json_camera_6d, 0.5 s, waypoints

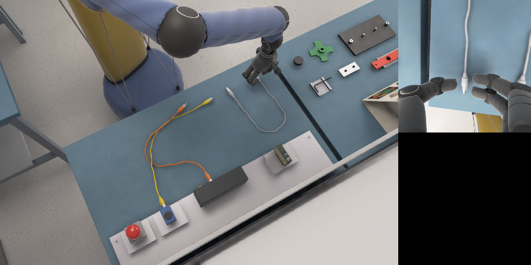R 260 -245 1412, 0 34 94, -83 52 -19, 28, tips 0 -26 159, 15 25 160, -15 25 161. Camera 1274, 1 -34 -94
{"arm": {"position": [0.260, -0.245, 1.412], "rotation": [0.550, 0.787, -0.280, -0.835, 0.518, -0.187], "gripper": 0.028, "thumb": [0.000, -0.026, 0.159], "index": [0.015, 0.025, 0.160], "middle": [-0.015, 0.025, 0.161]}}

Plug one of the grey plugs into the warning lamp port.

{"arm": {"position": [0.258, -0.236, 1.439], "rotation": [0.557, 0.782, -0.277, -0.830, 0.522, -0.197], "gripper": 0.021, "thumb": [0.000, -0.021, 0.159], "index": [0.015, 0.021, 0.161], "middle": [-0.015, 0.020, 0.161]}}
